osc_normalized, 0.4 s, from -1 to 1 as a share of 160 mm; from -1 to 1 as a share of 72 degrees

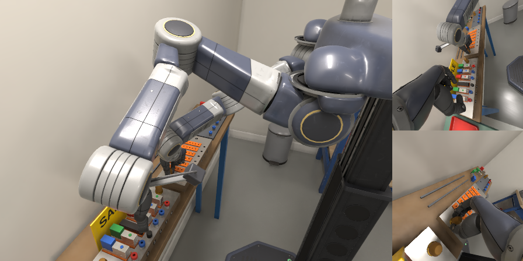R 452 125 38, 0 0 -100, 31 -95 0, 14, tips 16 31 124, 24 60 125, 6 60 126, -10 43 56, -22 42 51. L 368 397 177, 0 0 -100, -58 82 0, 18, tips 17 -23 106, 17 -70 107, 6 -44 74, -10 -40 66, -21 -39 60. Base. Camera 156 661 581, 30 -80 -52, -93 -36 2

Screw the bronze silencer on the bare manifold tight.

[-0.003, -0.008, 0.016, -0.001, 0.001, 0.093, 0.53, -0.006, -0.070, 0.013, 0.006, 0.038, 0.005, 0.004, 0.058, 0.012, 0.000, 0.000, 0.000, 0.000, 0.000, 0.000, 0.000, 0.000, 0.000, 0.000, 0.000, 0.000, 0.61, 0.000, 0.000, 0.000, 0.000, 0.000, 0.000, 0.000, 0.000, 0.000, 0.000, 0.000, 0.000, 0.000, 0.000, 0.000, 0.000, 0.000, 0.000]
